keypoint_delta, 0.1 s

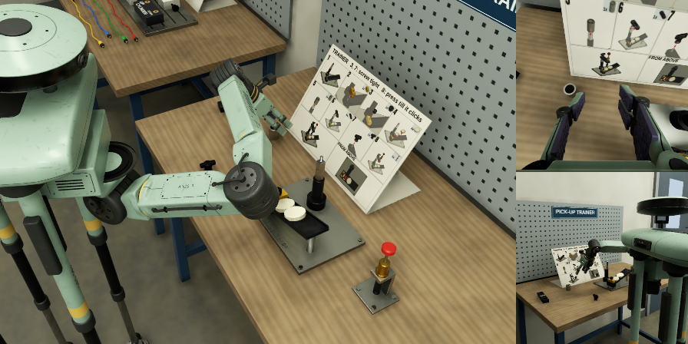R 60 906 1162, 54 80 28, 55 -8 -83, 56. Base. Camera 1037, 0 69 73, 100 -1 0

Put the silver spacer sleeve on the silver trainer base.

R495517547496492513500500515
